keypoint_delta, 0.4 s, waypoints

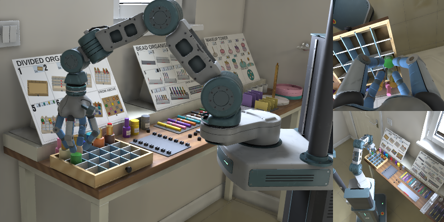R -251 492 1248, 0 100 0, -99 0 16, 37, tips 0 -28 157, 28 0 157, 0 28 157, -28 0 158. Base. Camera 589, 1 29 96, 100 -5 0

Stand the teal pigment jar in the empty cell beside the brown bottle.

R504460537495500504503500497t500500501i499500500m500500500r500500500 B500500500
